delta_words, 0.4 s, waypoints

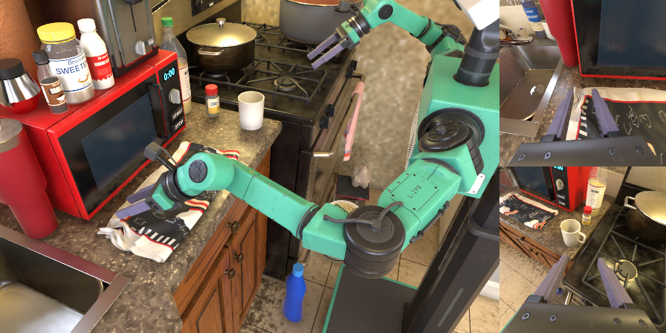R 195 434 1065, -76 64 -4, -5 0 100, 59. L -256 542 547, -81 56 19, 22 0 97, 35. Camera 622, 0 62 78, 100 0 0

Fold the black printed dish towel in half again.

R right 0 L right 3 up 3 away 2 tipaway 0
